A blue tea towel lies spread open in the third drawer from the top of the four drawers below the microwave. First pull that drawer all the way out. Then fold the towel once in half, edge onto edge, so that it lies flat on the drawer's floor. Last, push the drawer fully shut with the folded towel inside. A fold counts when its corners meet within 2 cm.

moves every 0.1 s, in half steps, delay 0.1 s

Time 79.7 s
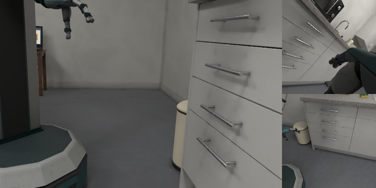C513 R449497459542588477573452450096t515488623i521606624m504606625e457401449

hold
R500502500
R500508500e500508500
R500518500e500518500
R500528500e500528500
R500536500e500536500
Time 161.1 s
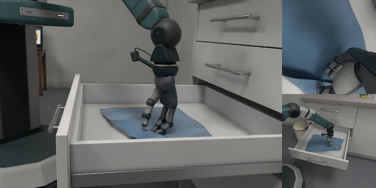C513 R509558402458581458565559549030t515524625i522570625m504569626e457442445

R475500475
R477498475500502500500
R489492476500514500500
R503486475502526499500
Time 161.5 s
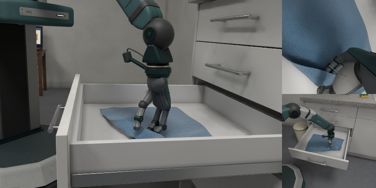C513 R504558397458581459565559548030t515524625i522570625m504569626e455442442

R515486477502534499500
R518488480502536499500
R519492484501536497500
R518496485501536497500
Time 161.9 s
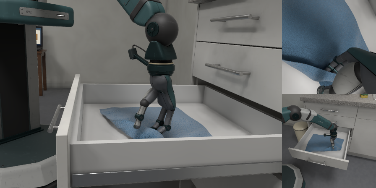C513 R506555393450581471575558532030t515524625i522570625m504569626e454447441

R516498485502534499500
R516496485502530499500
R513498489501524497500
R508498493499516498500
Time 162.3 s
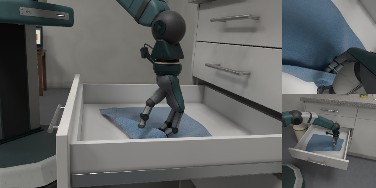C513 R510554390445582484581557515030t515524625i522570625m504569626e453455440

R502500495500508500500
hold
R500500500
hold
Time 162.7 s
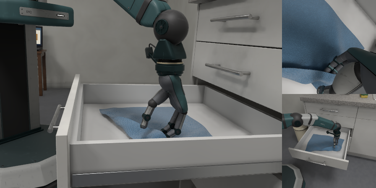C513 R510554390445582487582557510030t515524625i522570625m504569626e453457440

hold
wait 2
R500502494499506498500
R499504487498512494500
R499506481495518493500
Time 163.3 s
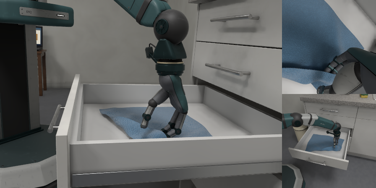C513 R510554389445583488583556508030t515524625i522570625m504569626e453457439

R498506477495520491500
R499506475496522491500
R501502474496522491500
R503502480497518493500
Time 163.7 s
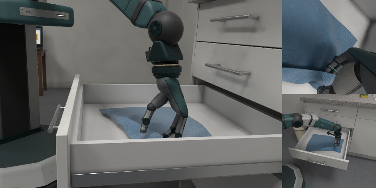C513 R510556385449586493586551494030t515524625i522570625m504569626e451457438

R502500484498514494500
hold
hold
hold
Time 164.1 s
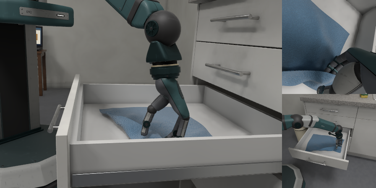C513 R511556382451587496587548486030t515524625i522570625m504569626e451458437

R502500493499508496500t500506500i500495500m500494500
R501500485497518493500
R500500483497520493500t500506500i500495500m500494500
R499498487497516493500t500505500i500495500m500494500
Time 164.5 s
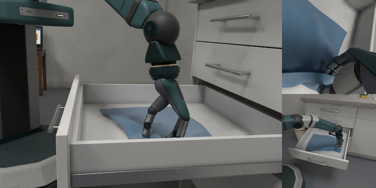C513 R511556380454589499587545479021t515529625i522565625m504564626e450457436

R502498493499510496500t500505500i500495500m500494500
R500498496t500505500i500495500m500494500
R500502500500500500500t500505500i500495500m500494500
Rt500506500i500495500m500494500
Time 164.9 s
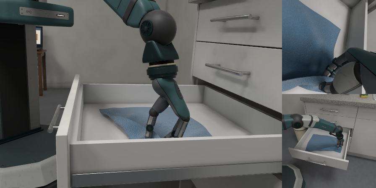C513 R511556379456590501586543473009t515535625i522560625m504557626e450456436

Rt500506500i500495500m500494500
Rt500506500i500494500m500494500
Rt500507500i500494500m500494500
Rt500508499i499493499m500495499
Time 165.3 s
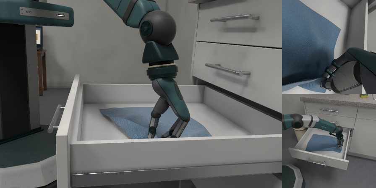C513 R511556379456590501586543474000t515539626i522555626m504551627e450456436

Rt500505498
Rt501513496i499491497m501495497
Rt501518495i499488496m501493497
Rt502521494i499487496m501493497
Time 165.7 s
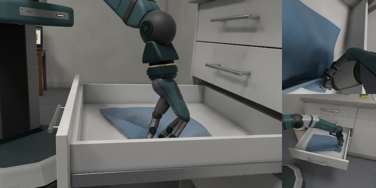C513 R511556379456590501586543474000t515538626i522552626m504549626e450456436

hold
Rm501493496
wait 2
Rt502521493
hold
R498500501500498500500
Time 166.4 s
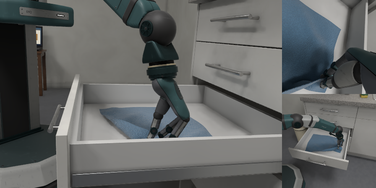C513 R511556379456590501586543474000t514539626i523550626m504550627e450456436

R494498500499492503500
R487494501500482504500
R482492503498472507500
R478488504497466510500
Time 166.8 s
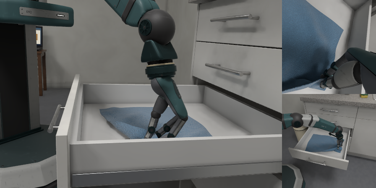C513 R509555379453588495588545483000t514539626i523550626m504549627e450453435

R476488505497462510500
R474488504499462509500
R474488504499462509500
R474486506499460509500
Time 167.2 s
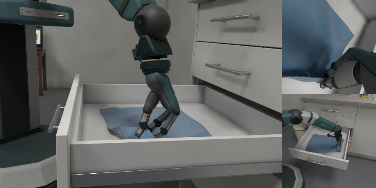C513 R503552379451585481586551506000t514539626i523550626m504550627e449446435

R477486507499460509500
R481486507499460509500
R490484508501462508500
R496484512500460506500
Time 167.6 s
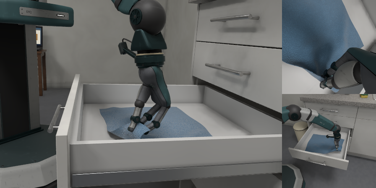C513 R500549380454582466578556529000t514539626i523550626m504550627e449440436

R501482514498460507500
R503482514500460506500
R503480514500462506500
R503482514500462504500
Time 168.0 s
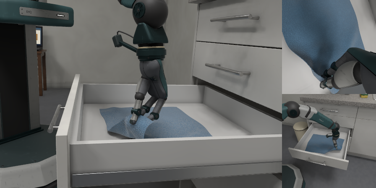C513 R501546383462580454564559549000t514538626i523550626m504550627e450435438

R503482514500462504500
R502484512500464504500
R502486510500470504500
R502488506499478503500
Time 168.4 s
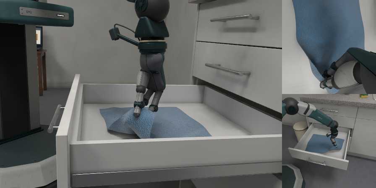C513 R502542385473579445548561563000t514538626i523550625m504550627e450431439

R501494504501488502500
hold
hold
R500500500500500500500
hold
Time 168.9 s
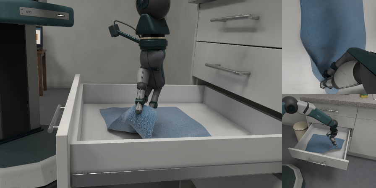C513 R502541385475579444544561566000t514538626i523550625m504550627e451430440

R504498505500498500500
R522496517500490500500
R540496532501482502500
R553496542501476502500
R554496546501476502500
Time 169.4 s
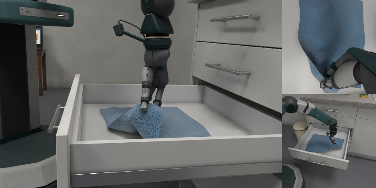C513 R508541390479579442538561569000t514538626i523550625m504550627e454431443

R554498550501474502500
R553502553501472502500
R545506555501472502500
R538512560501472502500
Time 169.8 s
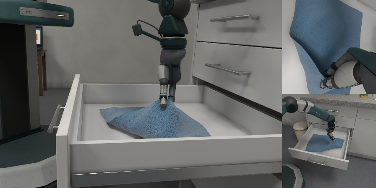C513 R519541400490578439523562575000t514538626i523550625m504550627e458434449

R531518563501472502500
R527522565501472502500
R523522566501472502500
R518522568501472502500
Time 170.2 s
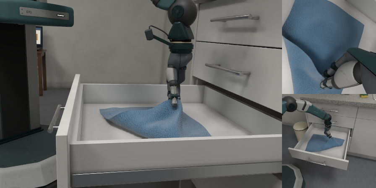C513 R526544413501579438507562578000t514538626i523549625m504550627e462435456

R512520570501470502500
R506516571501470504500
R495508571502472506500
R486502570502474506500
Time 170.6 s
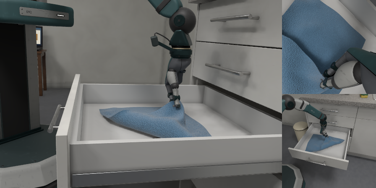C513 R528548427512579440489561578000t514538626i522549625m504550627e465433463

R481498561501478504500
R484498547501482504500
R490498525501490502500
hold
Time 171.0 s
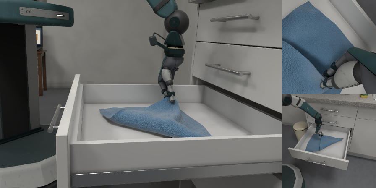C513 R525548438518580443476560576000t514538626i522549625m504550627e465428468

hold
R500500500
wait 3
R494498513501494502500
R487496528501488504500
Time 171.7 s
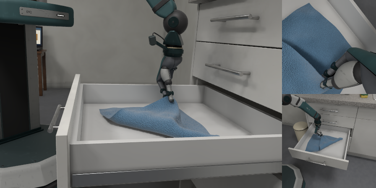C513 R525548439518580443475560576000t514538626i522549625m504550627e465427468

R482494541502484506500
R481494544502482506500
R479494545502482506500
R479494545502482506500
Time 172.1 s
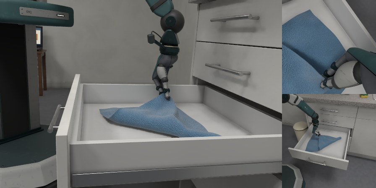C513 R522547447522581446465558573000t514538626i522549625m504550627e465422472

R479494545502482506500
R481494544502480506500
R483494539502482506500
R486496531501486504500
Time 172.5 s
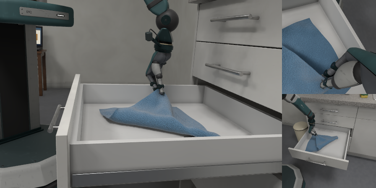C513 R518546457526583450453556568000t514538626i522549625m504550627e465418477

R492498518
R496500506501498502500
hold
hold
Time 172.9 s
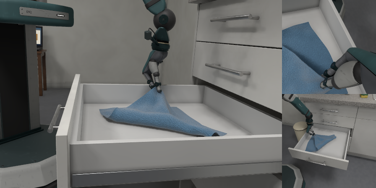C513 R516545460527583452449555566000t513538626i522549625m504550627e464418478

hold
hold
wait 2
R485496512501494502500
R470492522501486502500
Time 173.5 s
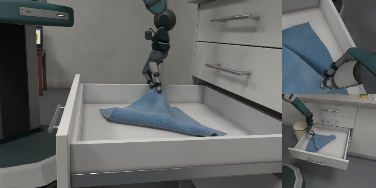C513 R515545461527584453448554566000t513538626i522549625m504550627e464417479

R458488529501480504500
R451488528504478505500
R447488523504476505500
R447488518504476505500
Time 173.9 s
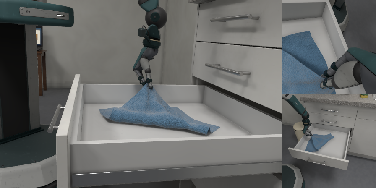C513 R506543466532585459437552558000t513539626i522549625m504550627e461410481

R445488519505476507500
R447490518505476507500
R453490516504478505500
R463492510504484505500
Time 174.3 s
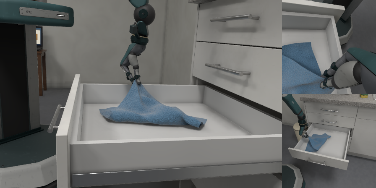C513 R495541470536587467426548548000t513539626i522549625m504550627e458404483

R479496506501492504500
hold
hold
hold
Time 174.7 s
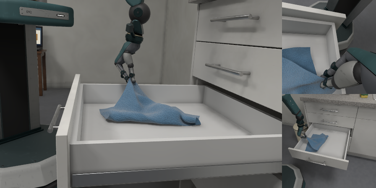C513 R493540471536588469424547545000t513539626i522549625m504550627e457403483

hold
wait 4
R497508493501494504500
R495518482504490509500
R495528476507488512500
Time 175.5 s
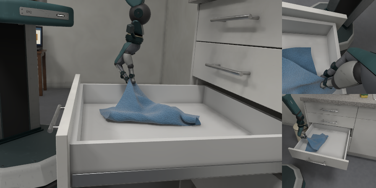C513 R492542470534590471421544543000t513539626i522549625m504550627e458405482

R495532476507488512500
R493534481508488514500
R492536486508488514500
R494532490507490512500
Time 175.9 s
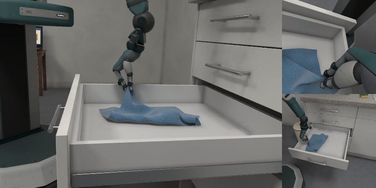C513 R491549466527594479414533538000t513538626i522549625m504550627e462413477

R495526491506492510500
R497514497
R498506501501498502500
hold
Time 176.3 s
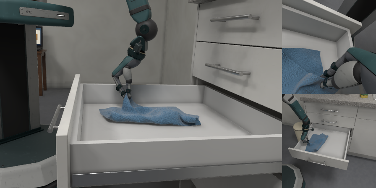C513 R490553465523596483411528536000t513538626i522549625m504550627e464417476

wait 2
R500498500
R500500500501498502500
R497504503502496506500
R495508508503496507500
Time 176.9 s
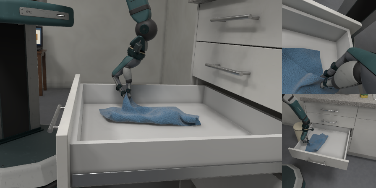C513 R490553465523596483411527535000t513538626i522549625m504550627e464417476

R494514511504494509500
R492518512505494513500
R494522507505496513500
R496520501502498510500
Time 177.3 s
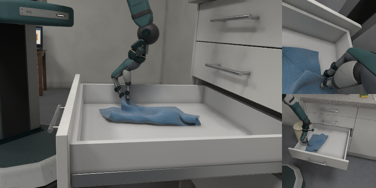C513 R488556467516598487407519532000t513538626i522549625m504550627e466423477

R498512501
R500504500501500502500
R500500500
hold
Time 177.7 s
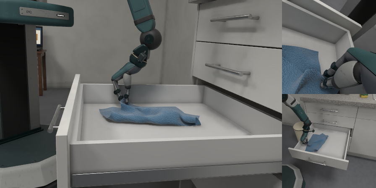C513 R488558467512598487407516532000t513538626i522549625m504550627e467425477

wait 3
R499500498
R497500499t502513497i498497499m500499498
R496500500t502498499i499510501m499510499
R496500500t502488498i500516500m500514499
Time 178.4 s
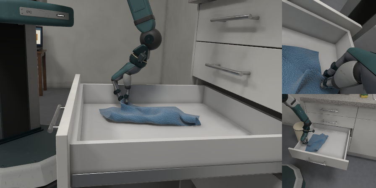C513 R487558467512598488407516532000t513539626i522550626m504552627e467425477

R497500497t502486498i500518500m500516499
R497500497500502500500t501487498i500513499
R496500500t500494500i499506500m500505500
R496500500t500498500m500501500
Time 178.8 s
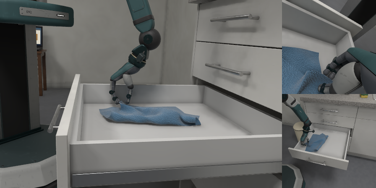C513 R486558467512598487407516533027t515526624i521568625m504568626e467424476

R496500500
Ri500499500
R497500499
hold
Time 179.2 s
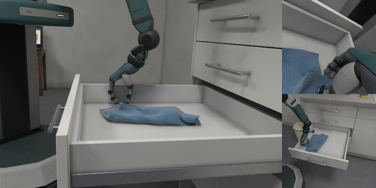C513 R486558467512598487407516533028t515525624i521568626m504569626e466424476

hold
hold
R497478497499502498500
R497458493496506495500
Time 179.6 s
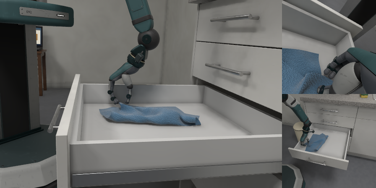C513 R485557466513598487407516533028t515525624i521568626m504569626e466423476

R502446484492516490500
R508452477487524490500
R514460475486532491500
R517470476485534489500
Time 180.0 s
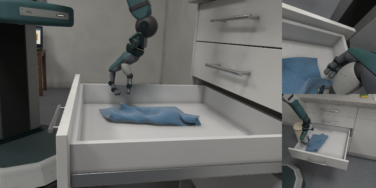C513 R487547462517596477415526546028t515525624i521568626m504569626e462413474

R519476478485536489500
R521478477485536489500
R522482479485536489500
R525486482487536488500
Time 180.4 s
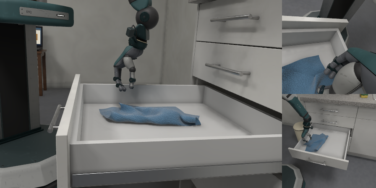C513 R491543457517591463431538562028t515525624i521568626m504569626e459409473

R529490487487536490500
R531494490487536490500
R532498494489536489500
R533500496489538487500
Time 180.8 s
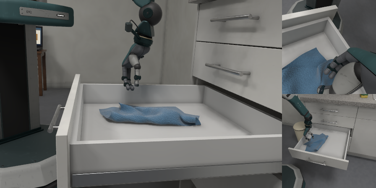C513 R497541454512586451452548573028t515525624i521568626m504569626e459409473

R535502497489538489500
R533500498491538488500
R535500497491536488500
R533500496493536488500
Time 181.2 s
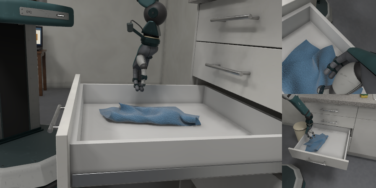C513 R504541453504582443477556580028t515525624i521568626m504569626e460411474

R535502495493538488500
R533500496495538487500
R535500495495538487500
R533500496498538488500
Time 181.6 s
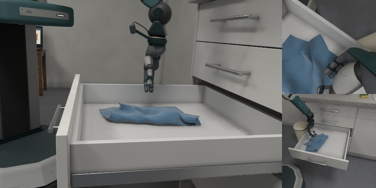C513 R510541452495580440504560580028t515525624i521568626m504569626e461413474

R533500496498538488500
R533500496498536488500
R533500496499536486500
R533500496499538486500
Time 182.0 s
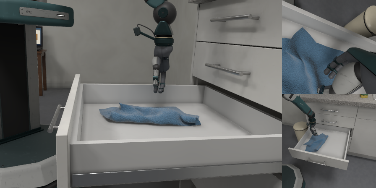C513 R517541451486580442530560574028t515525624i521568626m504569626e462415474

R531502497501538487500
R531504497502538489500
R530506499502538489500
R528506500503538486500
